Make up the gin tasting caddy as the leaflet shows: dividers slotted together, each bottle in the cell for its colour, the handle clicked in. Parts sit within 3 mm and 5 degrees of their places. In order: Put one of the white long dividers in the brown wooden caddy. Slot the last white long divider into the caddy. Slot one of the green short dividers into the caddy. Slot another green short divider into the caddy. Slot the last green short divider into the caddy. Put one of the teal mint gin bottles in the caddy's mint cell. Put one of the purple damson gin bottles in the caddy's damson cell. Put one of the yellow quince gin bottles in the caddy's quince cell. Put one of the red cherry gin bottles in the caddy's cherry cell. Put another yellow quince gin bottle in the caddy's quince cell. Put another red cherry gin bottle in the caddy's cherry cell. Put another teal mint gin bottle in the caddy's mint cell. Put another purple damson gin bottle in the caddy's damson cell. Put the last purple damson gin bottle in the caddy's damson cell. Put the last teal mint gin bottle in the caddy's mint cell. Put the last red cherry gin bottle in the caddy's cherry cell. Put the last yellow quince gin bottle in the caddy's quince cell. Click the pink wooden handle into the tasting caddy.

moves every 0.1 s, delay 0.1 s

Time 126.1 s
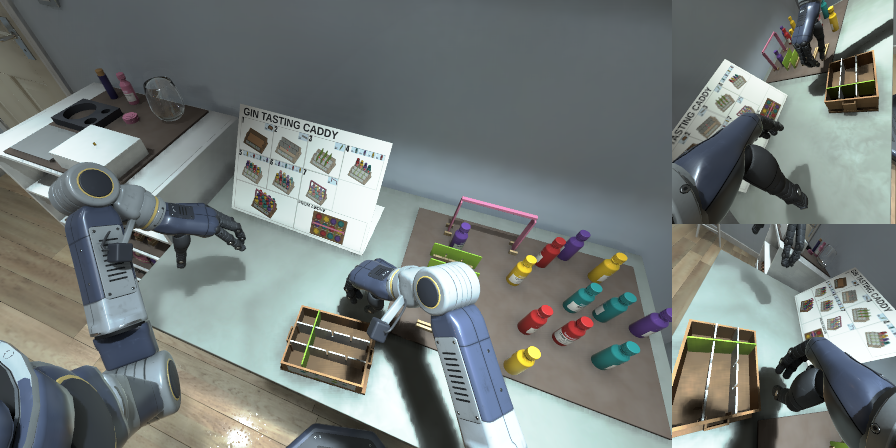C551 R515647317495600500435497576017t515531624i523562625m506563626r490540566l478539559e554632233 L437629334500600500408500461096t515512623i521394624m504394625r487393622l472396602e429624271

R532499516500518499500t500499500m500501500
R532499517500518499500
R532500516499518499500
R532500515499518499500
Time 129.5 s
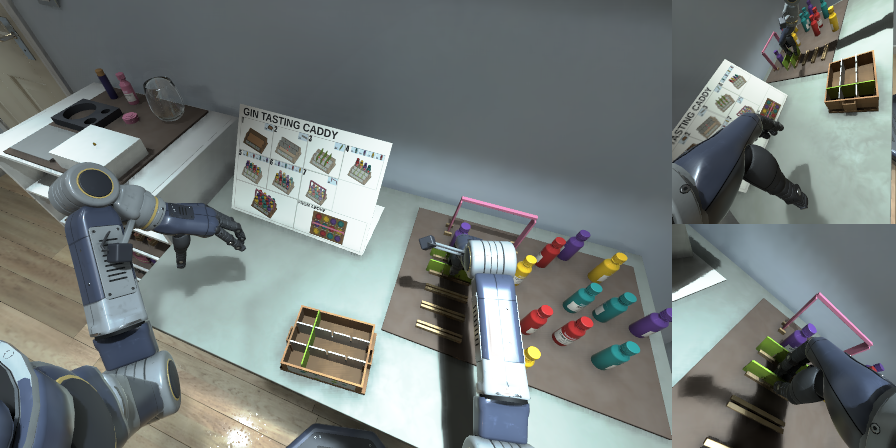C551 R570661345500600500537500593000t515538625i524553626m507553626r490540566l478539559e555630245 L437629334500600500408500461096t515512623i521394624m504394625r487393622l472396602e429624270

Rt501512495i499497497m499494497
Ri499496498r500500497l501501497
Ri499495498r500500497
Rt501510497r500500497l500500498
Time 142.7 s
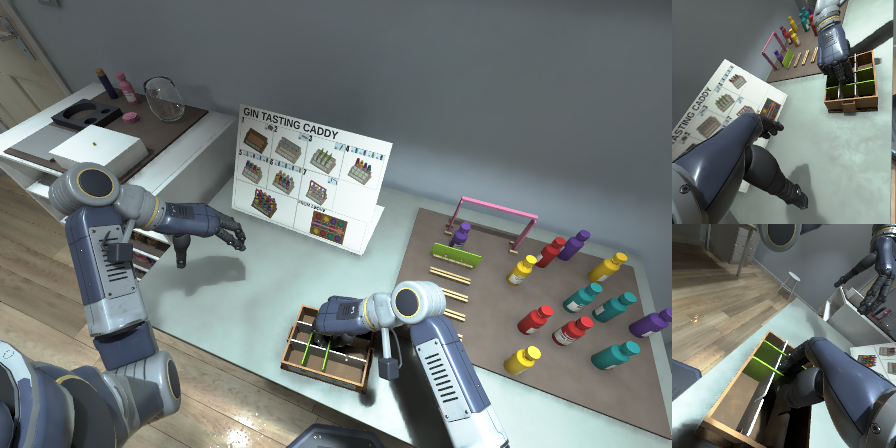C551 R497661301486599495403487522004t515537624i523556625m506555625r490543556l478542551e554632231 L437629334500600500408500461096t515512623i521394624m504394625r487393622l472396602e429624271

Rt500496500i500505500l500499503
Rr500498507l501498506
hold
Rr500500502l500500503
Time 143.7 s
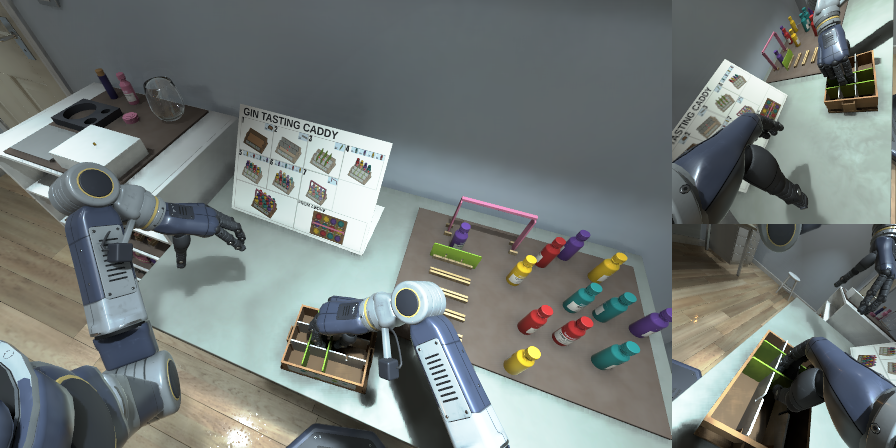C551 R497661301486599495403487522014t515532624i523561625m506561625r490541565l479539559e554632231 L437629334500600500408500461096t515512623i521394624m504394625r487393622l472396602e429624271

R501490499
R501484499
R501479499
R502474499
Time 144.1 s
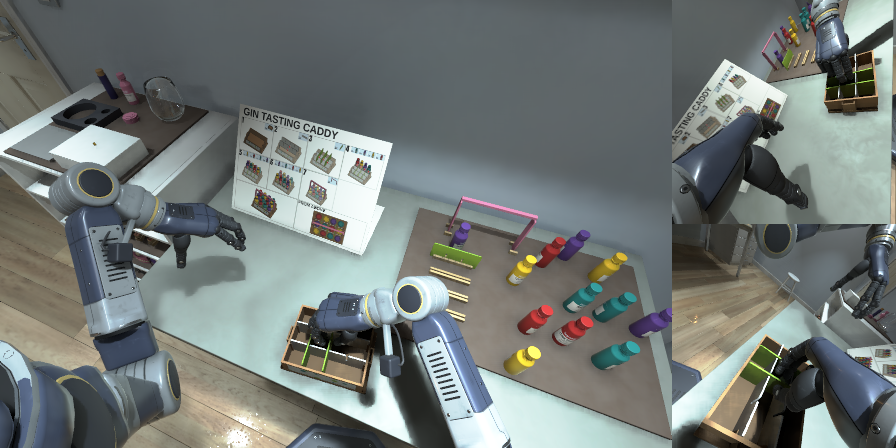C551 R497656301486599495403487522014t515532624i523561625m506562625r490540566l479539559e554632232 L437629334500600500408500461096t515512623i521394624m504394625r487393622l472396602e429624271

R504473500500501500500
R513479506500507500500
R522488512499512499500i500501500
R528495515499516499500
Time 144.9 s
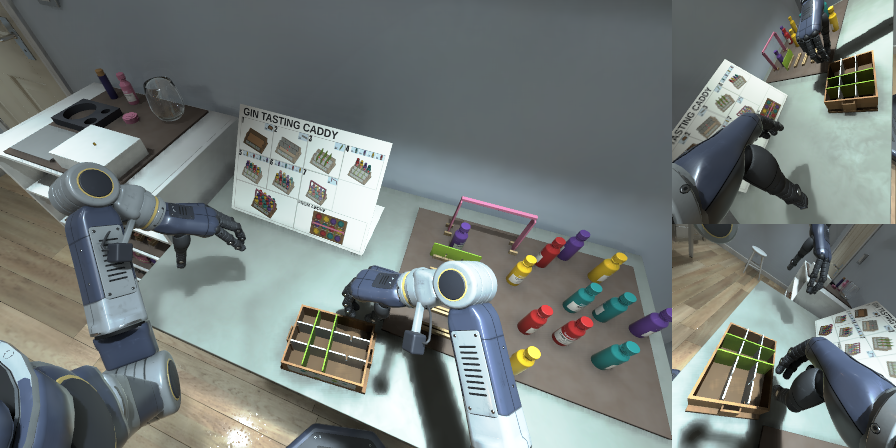C551 R514646311487599498416490553016t514531624i523562625m506562625r490540566l479539559e554632233 L437629334500600500408500461096t515512623i521394624m504394625r487393622l472396602e429624271

R533500520499519498500
R532500519500518498500
R532501518500518498500
R532500518499519498500
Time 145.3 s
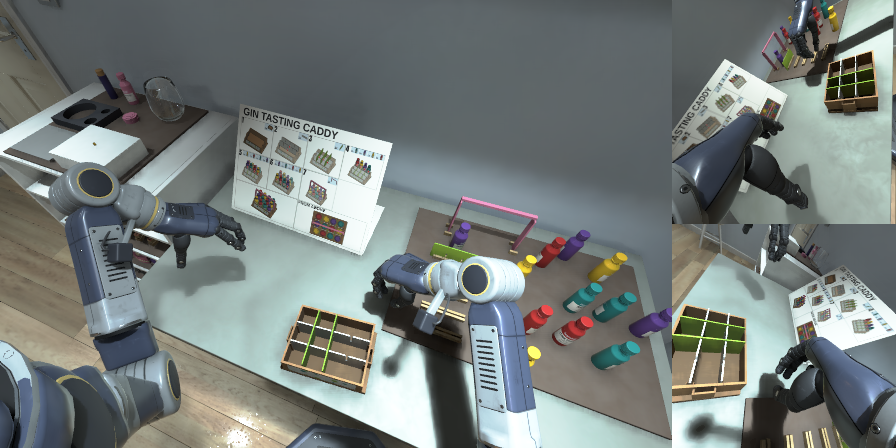C551 R528646320489599500434493574016t514531624i523562625m506563625r490540566l479539559e554632234 L437629334500600500408500461096t515512623i521394624m504394625r487393622l472396602e429624271

R532499518499518498500t501499500i500501500m500501500
R533499519499518498500
R533499519500519498500
R532500519500519498500
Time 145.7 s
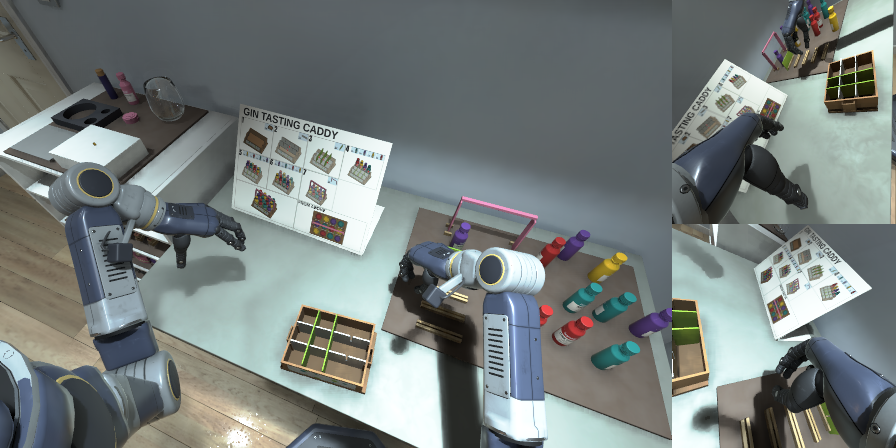C551 R542646329492600501457496590018t515530624i523563625m506563625r490540566l479539559e554631238 L437629334500600500408500461096t515512623i521394624m504394625r487393622l472396602e429624271

R532499519499518498500
R533500518499518498500
R533500518500518498500t500499500i500501500m500501500
R533501518500518498500
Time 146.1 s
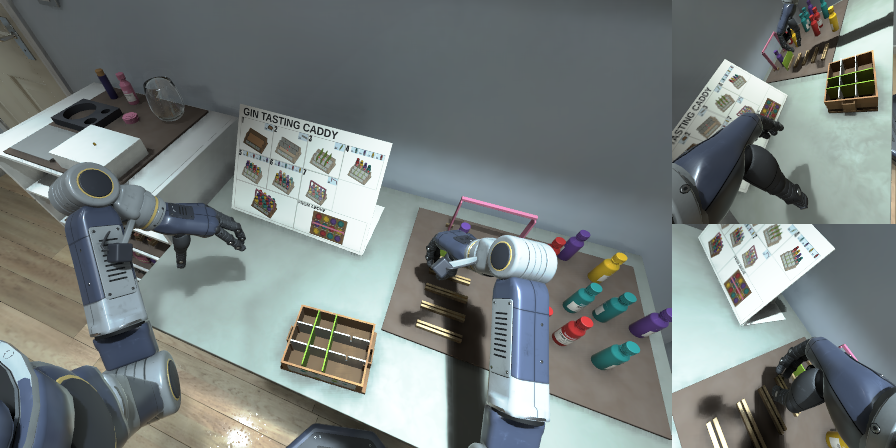C551 R557646337495600501483498599018t515530624i523563625m506563625r490540566l479539559e555631243 L437629334500600500408500461096t515512623i521394624m504394625r487393622l472396602e429624271

R532501518499519499500
R532501518499519499500
R532501518499518498500
R532501518500518498500
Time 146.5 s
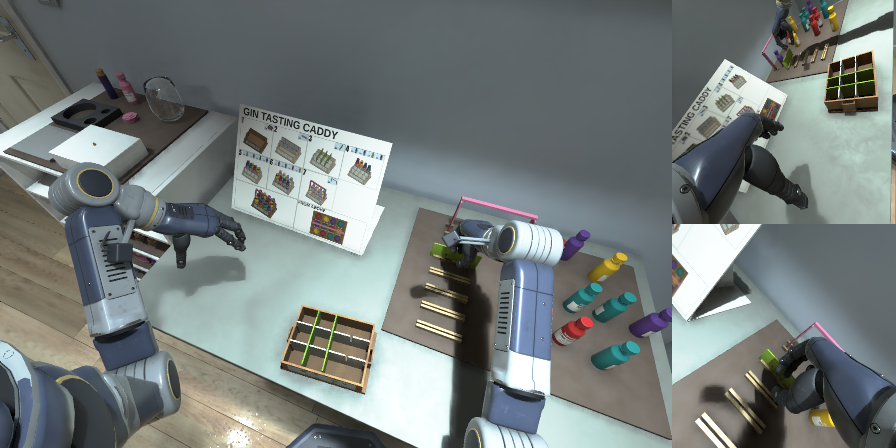C551 R571647346497600500512500599020t515529624i523564625m506564625r490540566l479539559e556629250 L437629334500600500408500461096t515512623i521394624m504394625r487393622l472396602e429624270

R531501518500518498500
R524506513499514498500
R516512508500510498500
R508518503
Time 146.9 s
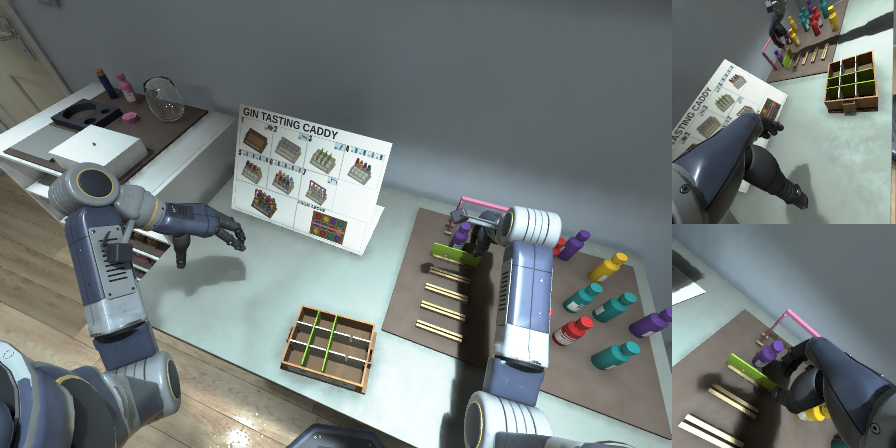C551 R583649353499600500534501594020t515529624i523564625m506564625r490540566l479539559e558627258 L437629334500600500408500461096t515512623i521394624m504394625r487393622l472396602e429624270

R502520500
R500519498500500500500
R500517499
R501513500
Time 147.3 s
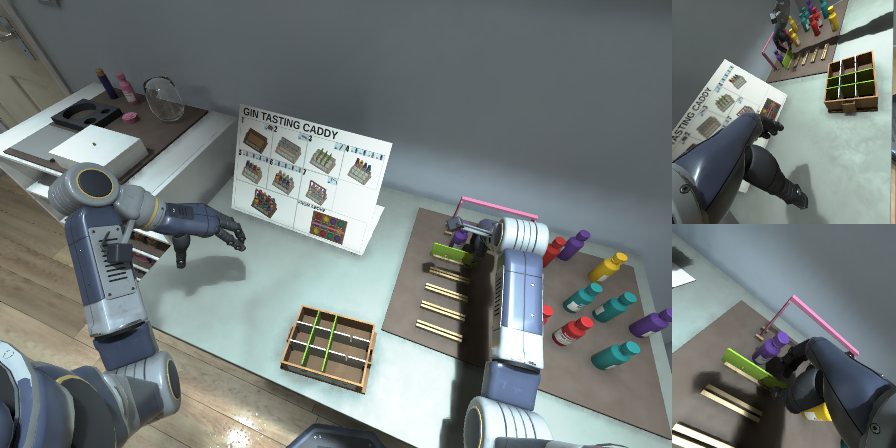C551 R584658353500600500537500593020t515529624i523564625m506564625r490540566l479539559e557628256 L437629334500600500408500461096t515512623i521394624m504394625r487393622l472396602e429624270

R501508499
R500503499
hold
hold
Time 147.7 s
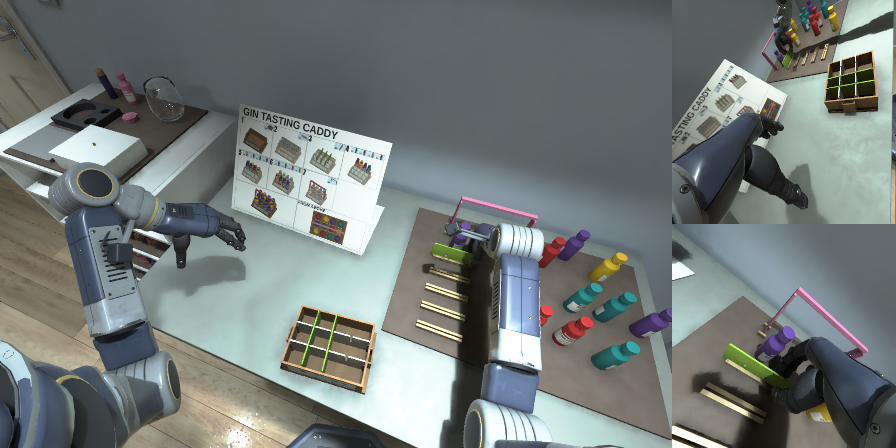C551 R584661353500600500537500593020t515529624i523564625m506564625r490540566l479539559e557628255 L437629334500600500408500461096t515512623i521394624m504394625r487393622l472396602e429624270

hold
Rt500503500i500497500m500495500
Rt500504500i500496500
Ri500496500m500495499
Rt500503500i500496500m500494499
Rt500503500i500496500m500495500
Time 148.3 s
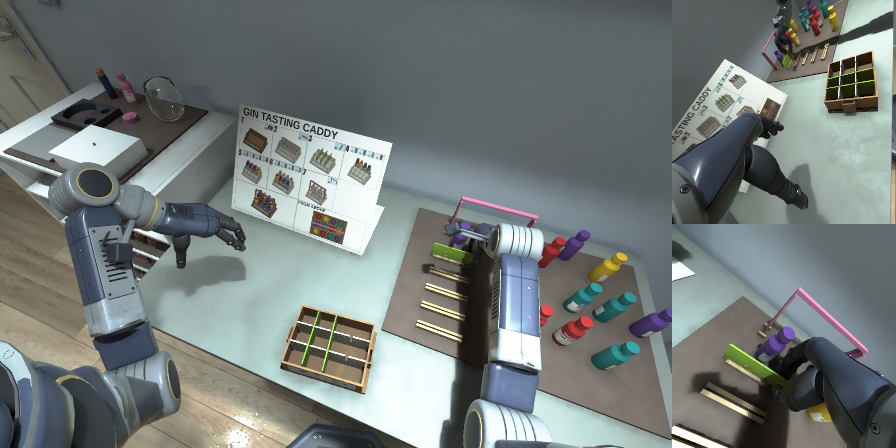C551 R584661353500600500537500593013t515533624i523561625m506560625r490540566l479539559e557628255 L437629334500600500408500461096t515512623i521394624m504394625r487393622l472396602e429624270

Ri500496500
Rt500503500i500495500m500496500
Rt500503500i500495500m500495500
Rt500503500i500495500
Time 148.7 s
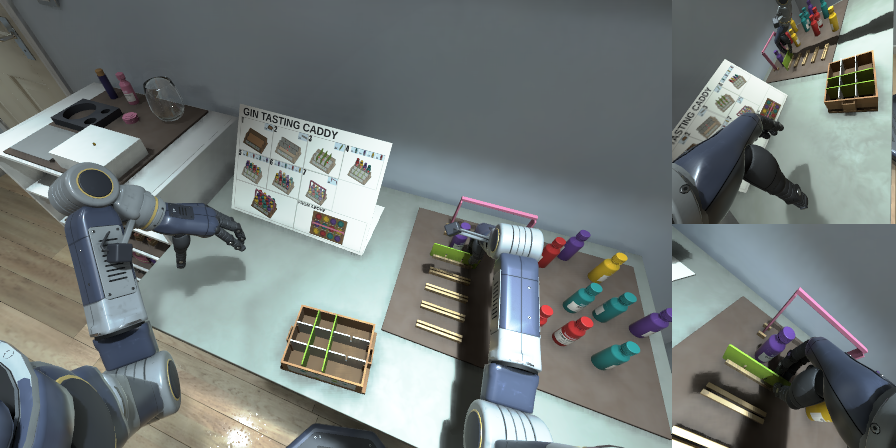C551 R584661353500600500537500593005t515536624i523556625m506555625r490540566l479539559e557628255 L437629334500600500408500461096t515512623i521394624m504394625r487393622l472396602e429624270

Rt499504500i500496500
Rt500503499i500499499m500498499
Rt501510497i499496498m500496497r500501498l500501498
Rt502516494i498494497m499493496r500500497l501500497
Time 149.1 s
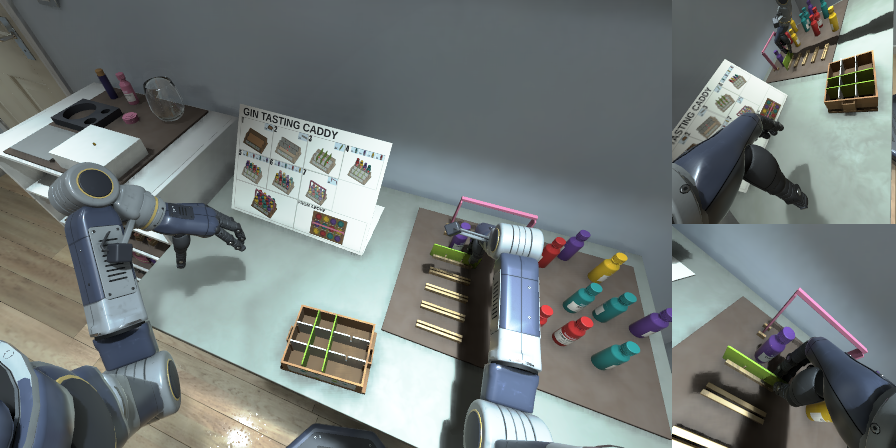C551 R584661353500600500537500593000t515537625i524552626m506552626r490540566l479539559e557628255 L437629334500600500408500461096t515512623i521394624m504394625r487393622l472396602e429624270

Rm499492495
Rt501516494i498492497m499491496r500500497l501500497
Rr500500497
Rl500500498
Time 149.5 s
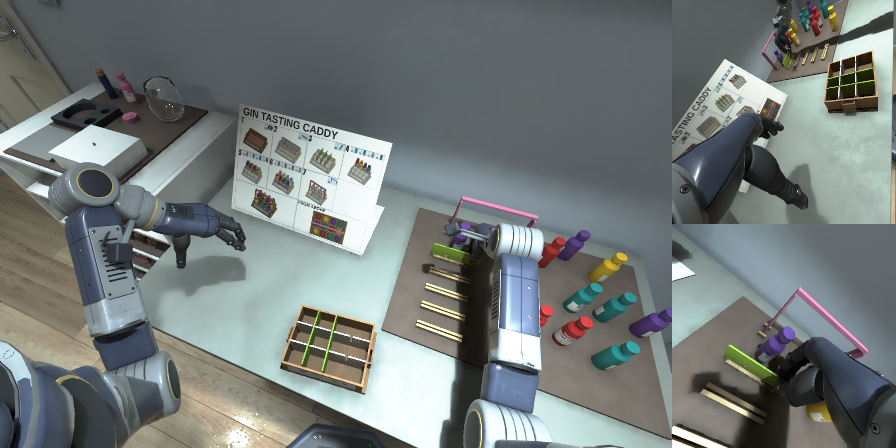C551 R584661353500600500537500593000t515539624i523552625m506552625r490540563l479539556e557628255 L437629334500600500408500461096t515512623i521394624m504394625r487393622l472396602e429624270

Rt502515494r500500497l500500498
hold
R500499499r500501497l500501498
R500494498
R500486498
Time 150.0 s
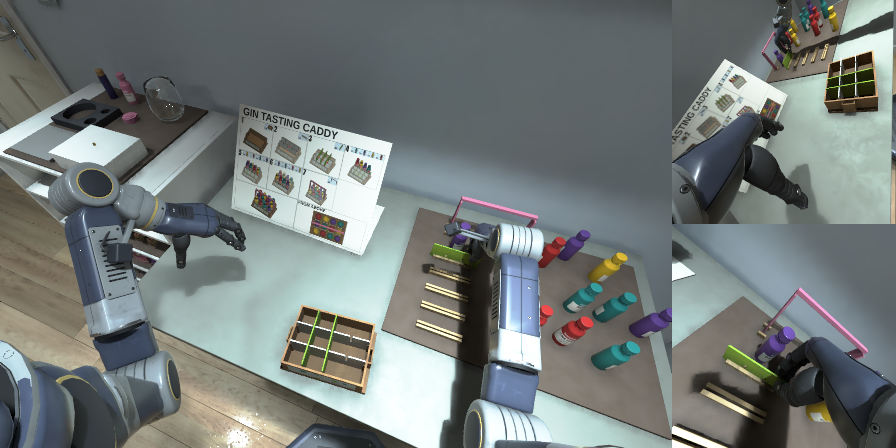C551 R584661353500600500537500593000t515539624i523551625m507551625r490540559l479540553e557628255 L437629334500600500408500461096t515512623i521394624m504394625r487393622l472396602e429624270

R500477498m499491495r500501498l500501499
R500471499
R500469499e506496511
R499469499
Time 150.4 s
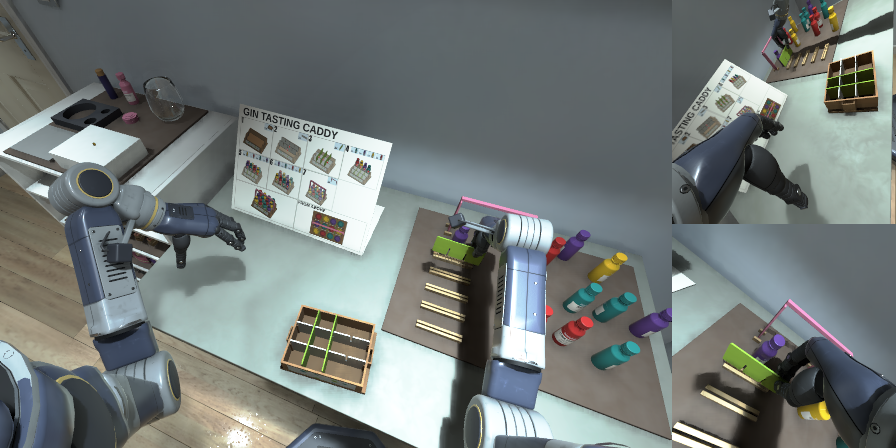C551 R584652353500600500537500593000t516539624i523552625m507551625r490541557l478541552e558627257 L437629334500600500408500461096t515512623i521394624m504394625r487393622l472396602e429624270

R495473496500497500500r500502499l500501499
R488478492500492500500
R480488486500487500500
R474495483500483500500
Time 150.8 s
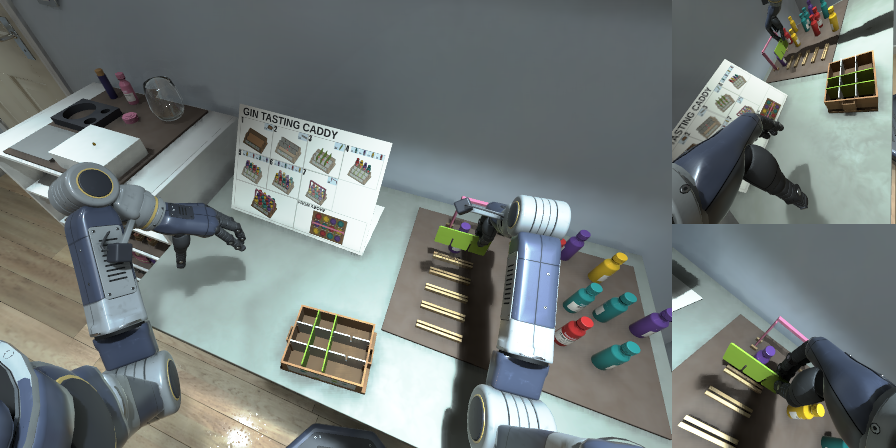C551 R581641351500600500532500595000t516539624i523552625m507551625r490543556l478542551e559626260 L437629334500600500408500461096t515512623i521394624m504394625r487393622l472396602e429624270

R471499482500482500500
R472500482500481500500
R473501481500481501500
R473500481499482501500
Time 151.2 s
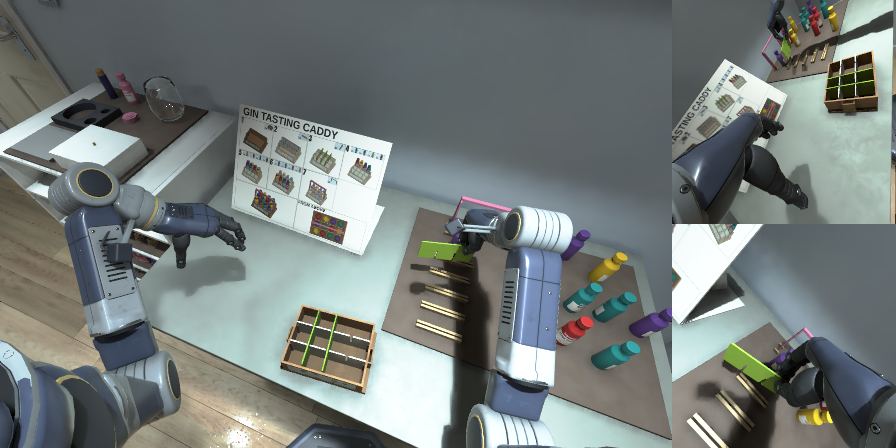C551 R569639344500600501505499600000t516539624i523552625m507551625r490543555l478542551e558629253 L437629334500600500408500461096t515512623i521394624m504394625r487393622l472396602e429624271

R472500481499482500500
R472500482500481500500
R471499482500481501500
R470499482500482501500
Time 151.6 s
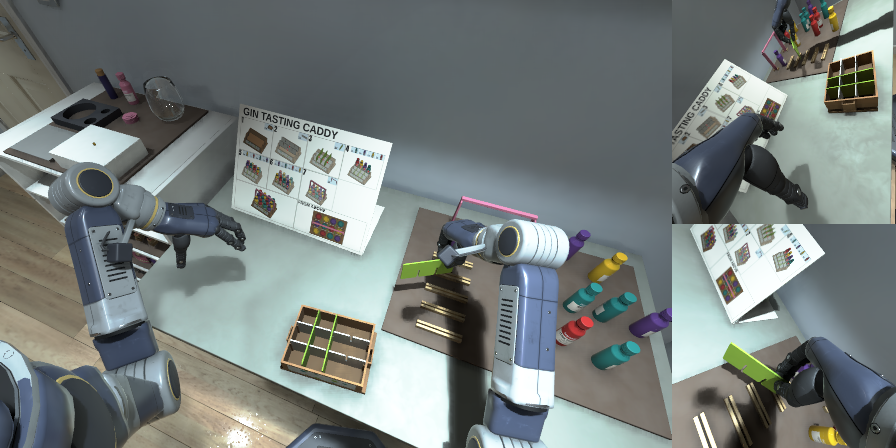C551 R557640336500600500477500597000t516539624i523552625m507551625r490543555l478542551e556630248 L437629334500600500408500461096t515512623i521394624m504394625r487393622l472396602e429624271

R471500482500482500500
R472500482500482500500
R472500482500481501500
R472500482500481501500
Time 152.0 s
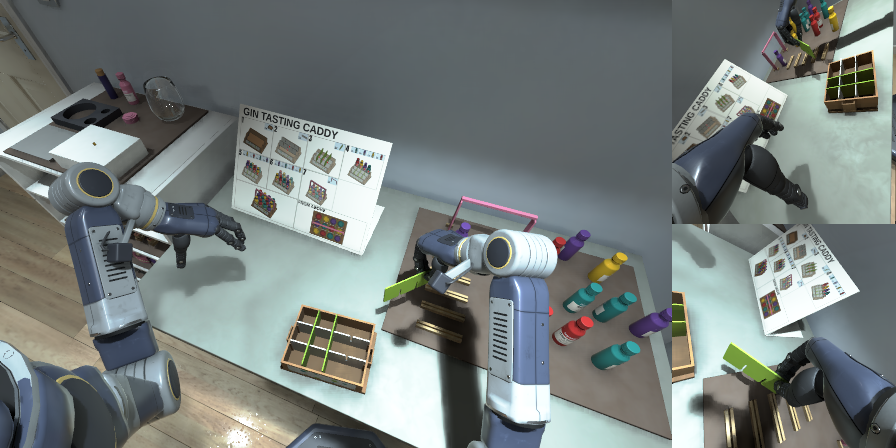C551 R544640329500600500452500587000t516539624i523552625m507551625r490543555l478542551e555631244 L437629334500600500408500461096t515512623i521394624m504394625r487393622l472396602e429624271

R473500481500482500500
R473500481500482500500
R472500481499482500500
R472500481500482500500i499494497
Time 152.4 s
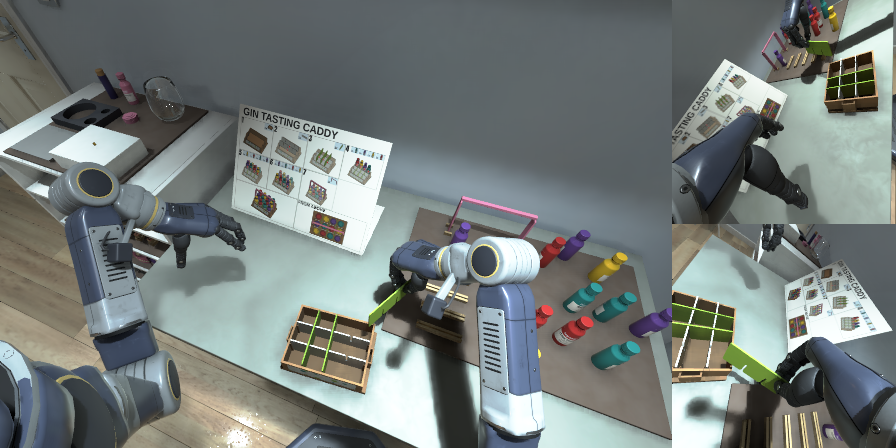C551 R532640321500600501429499570000t516539624i523552625m507551625r490543555l478542551e555631241 L437629334500600500408500461096t515512623i521394624m504394625r487393622l472396602e429624271

R472500482500481500500
R472500482500481501500
R472499482500482501500
R472500482500483500500
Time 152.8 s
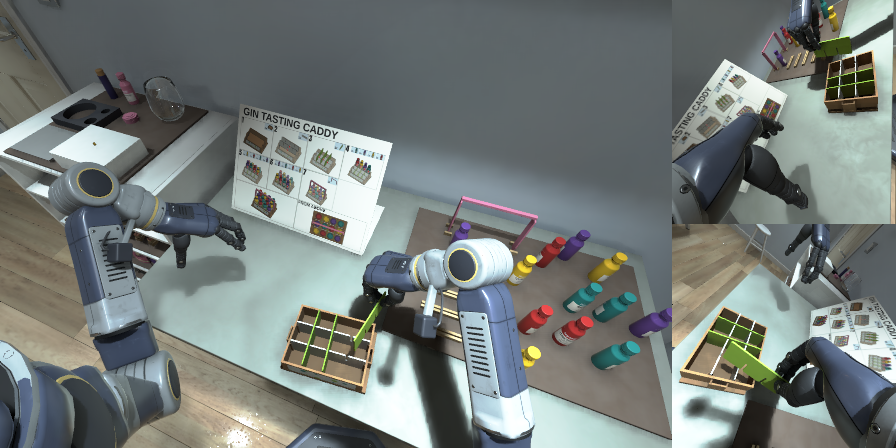C551 R519640313500600501412500548000t516539624i524552625m507551625r490543555l478542551e555631241 L437629334500600500408500461096t515512623i521394624m504394625r487393622l472396602e429624271

R478502485500486500500
R485504490499490500500
R493505495
R499504498500499501500
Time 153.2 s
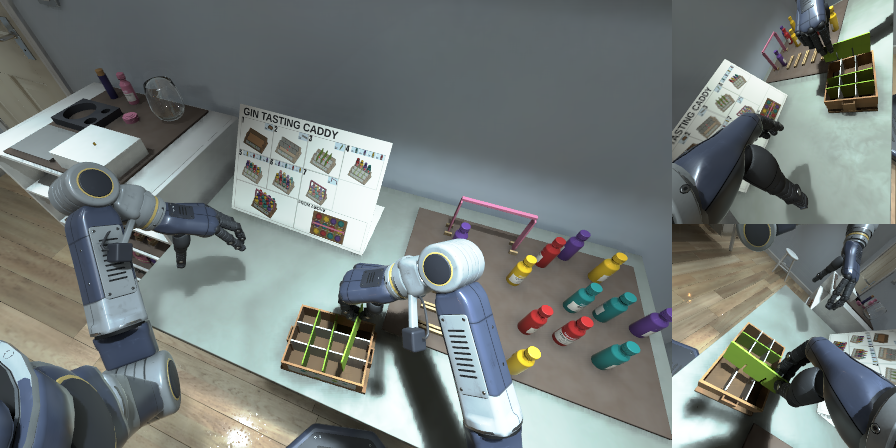C551 R509641307500600500404500528000t516539624i524552625m507551625r490543555l478542551e555631243 L437629334500600500408500461096t515512623i521394624m504394625r487393622l472396602e429624271

R501502499
hold
hold
R500501499500499501500
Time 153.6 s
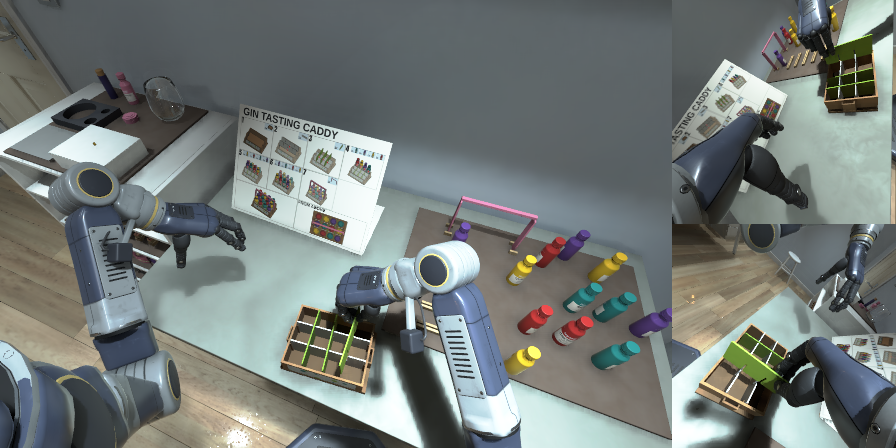C551 R509642307499600500404499527000t516539624i524552625m507551625r490543555l478542551e555631242 L437629334500600500408500461096t515512623i521394624m504394625r487393622l472396602e429624271

R500503500501498501500
R500505500502496502500
R500506499502495503500
R500507499501496503500
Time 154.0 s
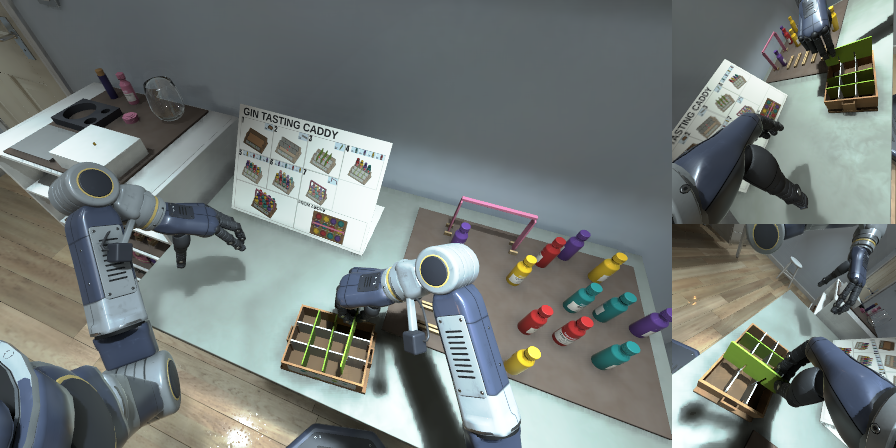C551 R508644307497600502403497523000t516539624i524552625m507551625r490543555l478542551e555631241 L437629334500600500408500461096t515512623i521394624m504394625r487393622l472396602e429624271

R501507499
R501506499500499501500
R500505499
R500504499
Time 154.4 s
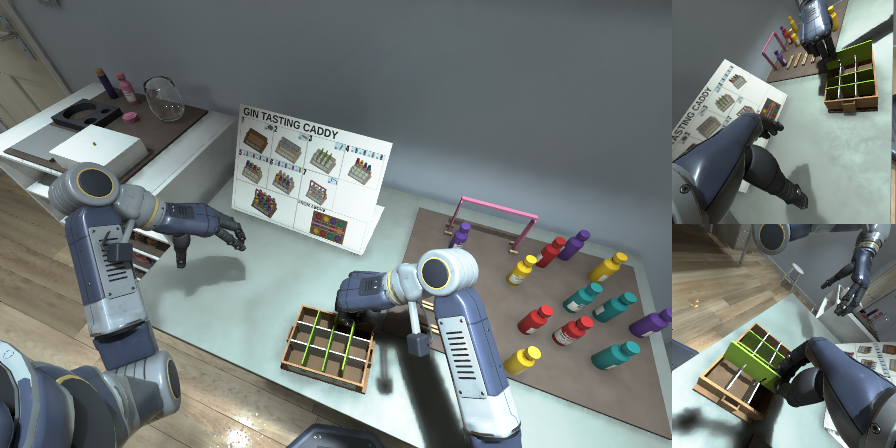C551 R508647308495600502402494520000t516539624i524552625m507551625r490543555l478542551e555631239 L437629334500600500408500461096t515512623i521394624m504394625r487393622l472396602e429624271

R501503499
hold
hold
hold
R500501499
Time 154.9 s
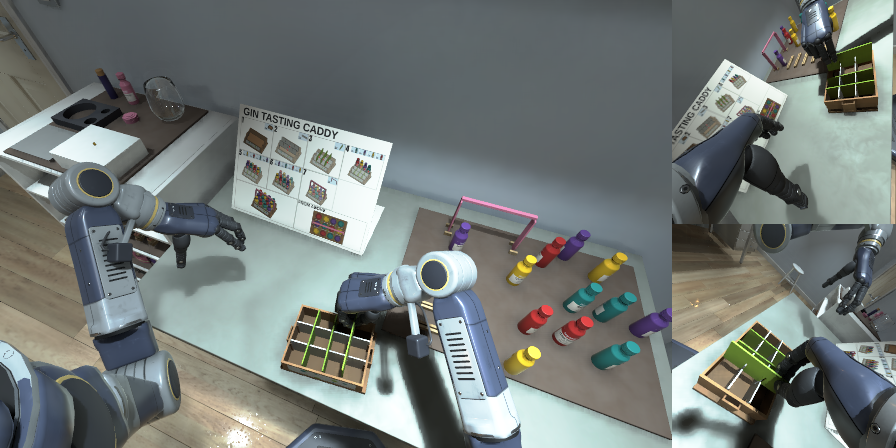C551 R508648308495600502402494520000t516539624i524552625m507551625r490543555l478542551e555631239 L437629334500600500408500461096t515512623i521394624m504394625r487393622l472396602e429624271

R500502499
R500504499
R500505499
R500504499
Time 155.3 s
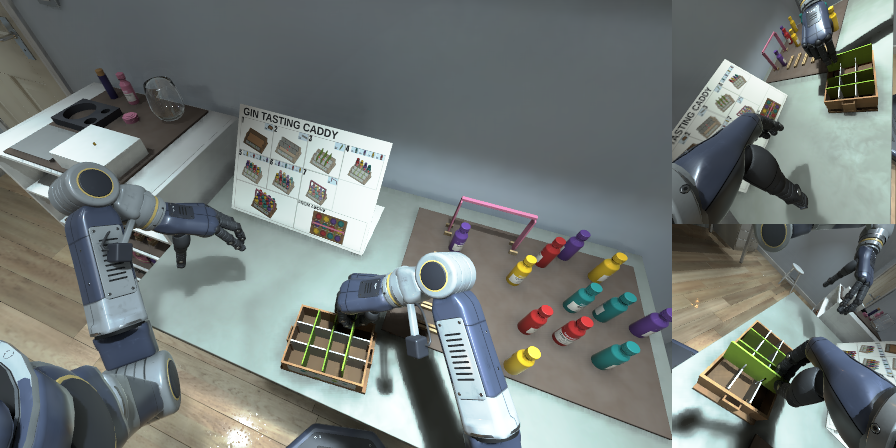C551 R508649308495600502402494520000t516539624i524552625m507551625r490543555l478542551e555631238 L437629334500600500408500461096t515512623i521394624m504394625r487393622l472396602e429624271

R501503499
R501503499
R501502499
hold
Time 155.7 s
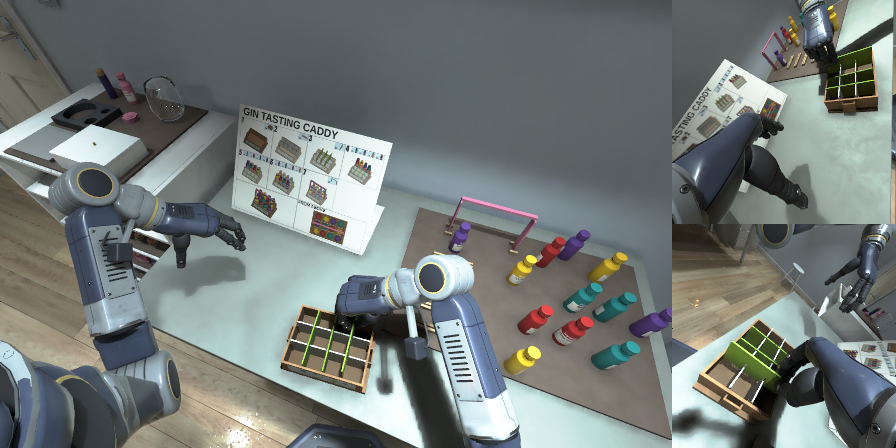C551 R508651308495600502402494520000t516539624i524552625m507551625r490543555l478542551e555631237 L437629334500600500408500461096t515512623i521394624m504394625r487393622l472396602e429624271

hold
R500501499
R500503499
R500504499
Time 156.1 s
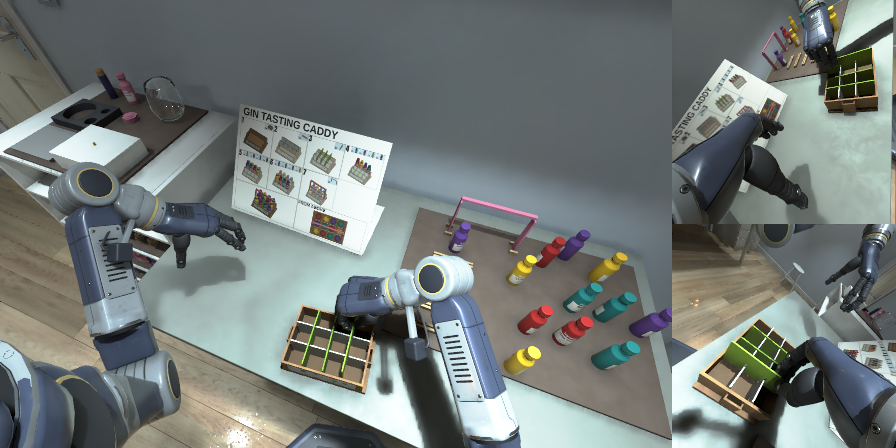C551 R508652308495600502402494520000t516539624i524552625m507551625r490543555l478542551e555631237 L437629334500600500408500461096t515512623i521394624m504394625r487393622l472396602e429624271

R501505500
R501507499
R501508499
R501508499
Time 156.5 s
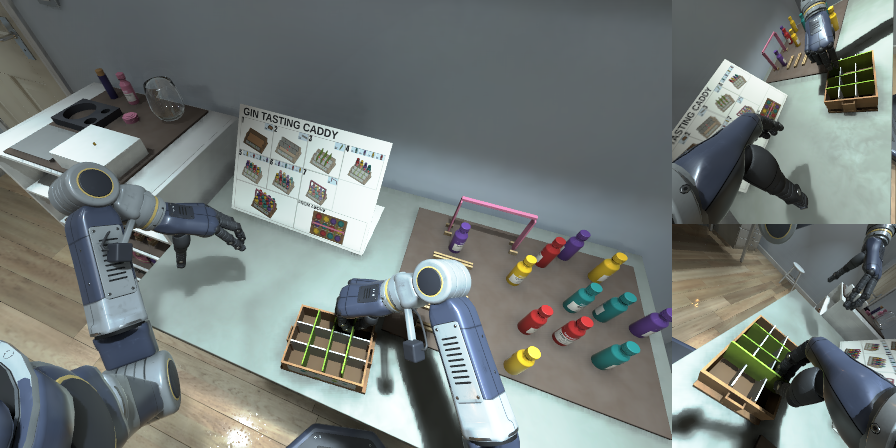C551 R508655308495600501402494520000t516539624i524552625m507551625r490543555l478542551e555631236 L437629334500600500408500461096t515512623i521394624m504394625r487393622l472396602e429624271

R501507500
R500507500
R500506499
R500505499
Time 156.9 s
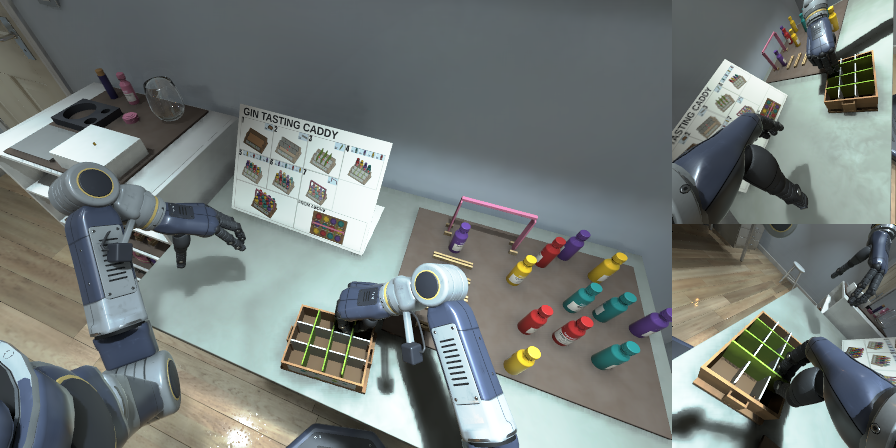C551 R508658308495600501402494520000t516539624i524552625m507551625r490543555l478542551e554632235 L437629334500600500408500461096t515512623i521394624m504394625r487393622l472396602e429624271

R500503499
hold
hold
R500500499t501512496i499496499m499493496
Rt500504499i500499500m499498499
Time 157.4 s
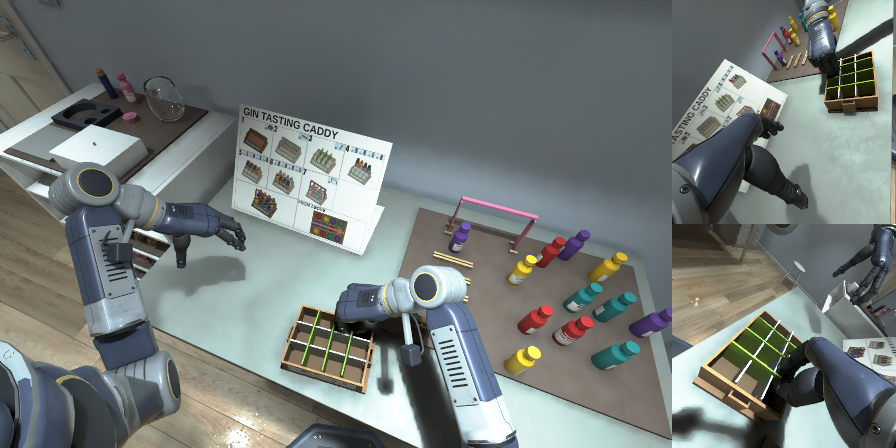C551 R508659308495600502402494520000t516539624i524552625m507551625r490543555l478542551e554632235 L437629334500600500408500461096t515512623i521394624m504394625r487393622l472396602e429624271

Rt500499500i500501500m500501500
Rt500498500i500502500m500502500
R501500499t500497500i500503500m500503500
Rt500496500i500504500m500504500
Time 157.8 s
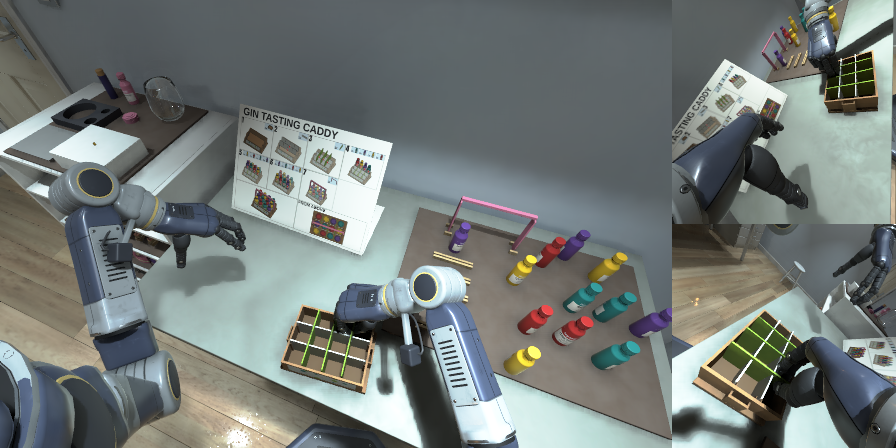C551 R508659308495600502402494520001t516537624i524554625m507552625r490543555l478542551e554632235 L437629334500600500408500461096t515512623i521394624m504394625r487393622l472396602e429624271

Rt500494500i500506500m500509500r500498504l500498504
Rt499497500i500506500l500499503
Rr500498507l501498506
Rl500500503
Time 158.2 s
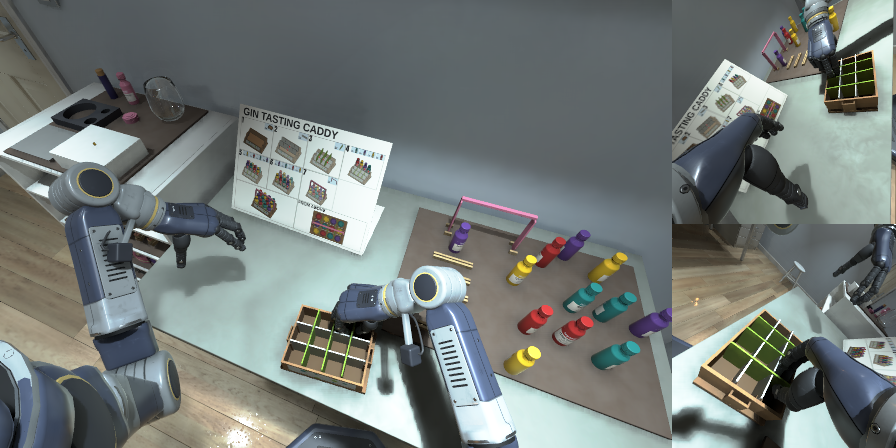C551 R508659308495600502402494520013t516532624i524559625m507560625r490542558l478541553e554632234 L437629334500600500408500461096t515512623i521394624m504394625r487393622l472396602e429624271

Rl500500503
Rr500500502l500500502
Rr500499503l501499503
Ri499500500
hold
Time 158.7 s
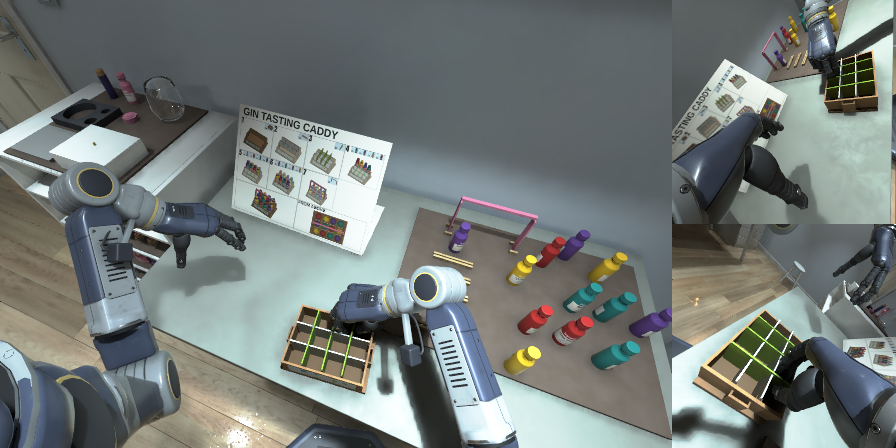C551 R508659308495600502402494520015t515532624i524561625m507562625r490541564l478540558e554632234 L437629334500600500408500461096t515512623i521394624m504394625r487393622l472396602e429624271

R500499499m499500500
R500495499
R500490499
R501484499
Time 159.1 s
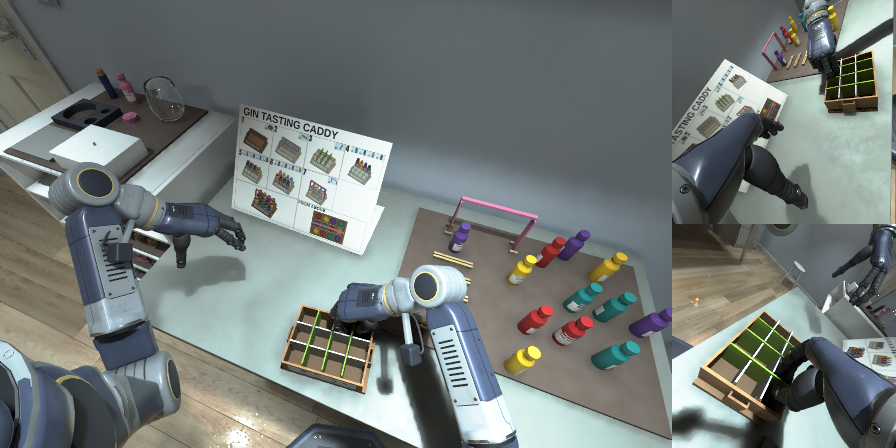C551 R508658308495600502402494520015t515532624i523561625m506562625r490540566l479539559e554632235 L437629334500600500408500461096t515512623i521394624m504394625r487393622l472396602e429624271

R502479499
R505474498500502500500
R511472498500504500500t500499500i500501500m500501500
R527481496500509500500
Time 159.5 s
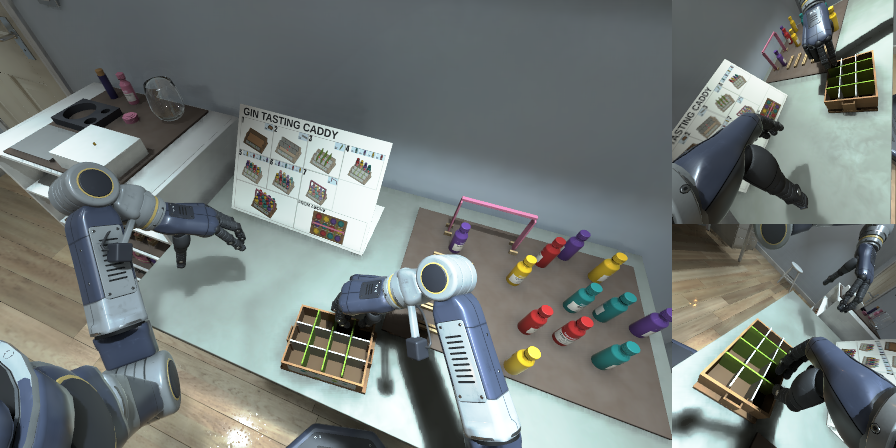C551 R509648307495600502403494522015t515532624i523561625m506562625r490540566l479539559e555631237 L437629334500600500408500461096t515512623i521394624m504394625r487393622l472396602e429624271

R543492495499514500500t500498500i500502500m500502500
R551496494499516500500
R552496495499516499500t500498500i500502500m500502500
R551495495499516499500
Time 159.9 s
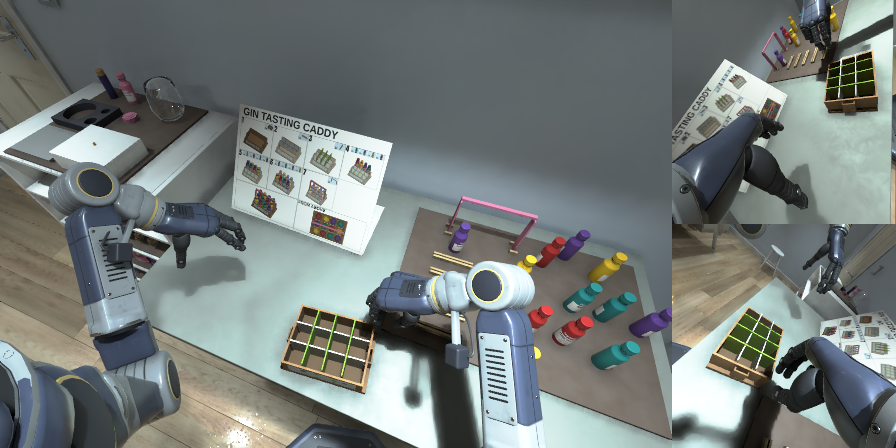C551 R528644306495600502409494541018t515530624i523563625m506564625r490540566l479539559e554632232 L437629334500600500408500461096t515512623i521394624m504394625r487393622l472396602e429624271

R551495495499517499500t500498500i500502500m500502500
R551496494499517499500
R551496493499516499500t500498500i500502500m500502500
R551496493499516499500
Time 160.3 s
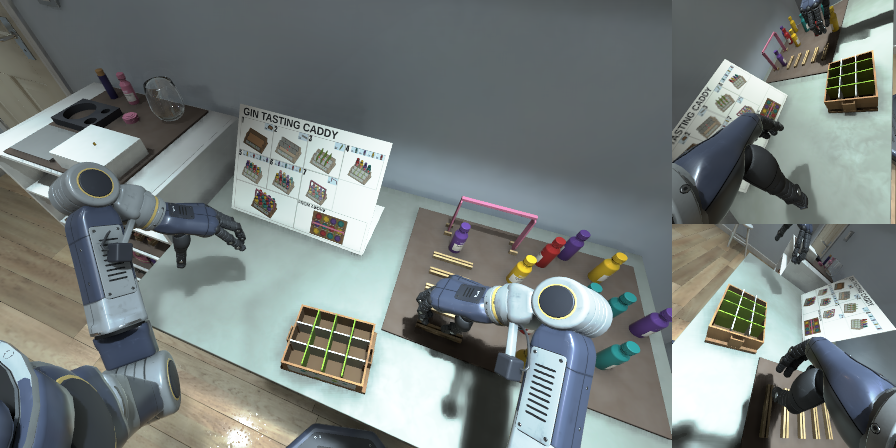C551 R550642304496600502422496563022t515529624i523565625m506566625r490540566l479539559e552631229 L437629334500600500408500461096t515512623i521394624m504394625r487393622l472396602e429624271

R552497494499517499500t500498500i500502500m500502500
R551497495499517499500
R549496496500516499500t500497500i500502500m500502500
R549495495500516499500
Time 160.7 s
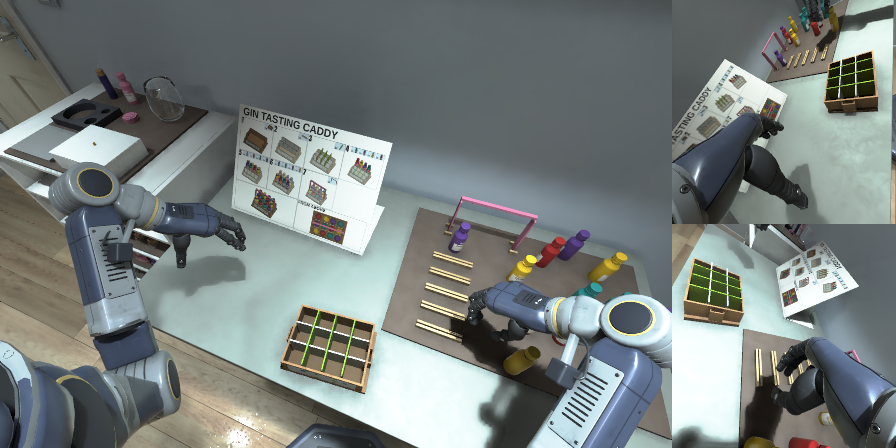C551 R572641302497600502441497580026t515527624i523567625m506568625r490540566l479539559e552632232 L437629334500600500408500461096t515512623i521394624m504394625r487393622l472396602e429624271

R550496494499517500500i500502500m500502500
R549496493499517500500
R548496494499516499500t501498500i500502500m500502500
R548496494499516499500
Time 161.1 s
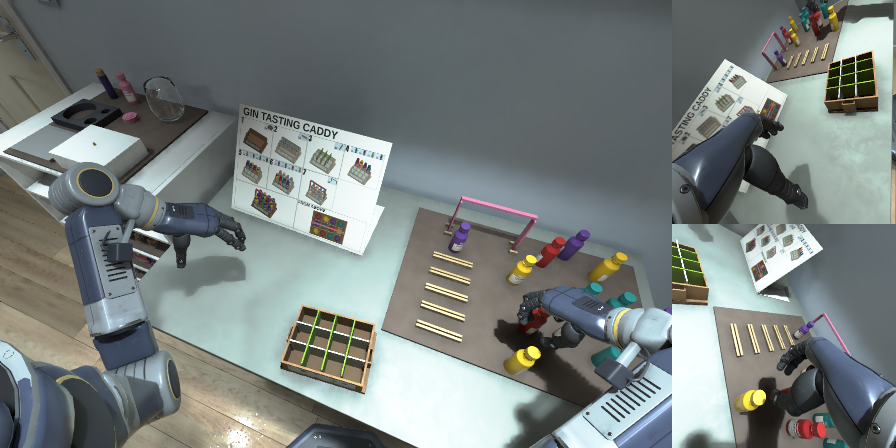C551 R594639299498600502463497593030t514525624i523569625m506570625r490540566l479539559e556631239 L437629334500600500408500461096t515512623i521394624m504394625r487393622l472396602e429624271

R549495494499517499500t500497500i500502500m500502500
R549496493499517499500
R548497494499517499500i500502500m500502500
R549497494500517499500m500501500
